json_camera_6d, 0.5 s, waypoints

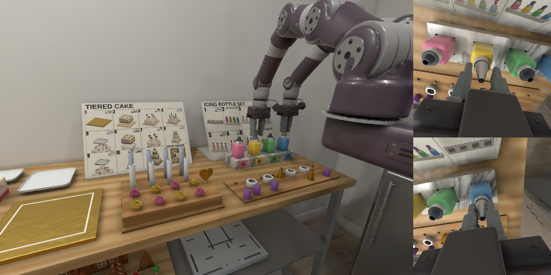R 391 -39 964, -3 96 29, 91 -9 41, 18. L 229 -19 888, -3 96 29, 91 -9 41, 34. Base. Camera 376, 3 -96 -29
{"right": {"position": [0.391, -0.039, 0.964], "rotation": [-0.420, -0.279, 0.863, 0.907, -0.095, 0.411], "gripper": 0.018}, "left": {"position": [0.229, -0.019, 0.888], "rotation": [-0.418, -0.277, 0.865, 0.908, -0.091, 0.409], "gripper": 0.034}, "base": [0.000, 0.000, 0.000]}

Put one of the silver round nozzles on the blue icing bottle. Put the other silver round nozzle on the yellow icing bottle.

{"right": {"position": [0.392, -0.035, 0.964], "rotation": [-0.420, -0.279, 0.864, 0.907, -0.091, 0.411], "gripper": 0.000}, "left": {"position": [0.247, 0.001, 0.856], "rotation": [-0.422, -0.278, 0.863, 0.906, -0.093, 0.414], "gripper": 0.034}, "base": [0.000, -0.001, 0.000]}
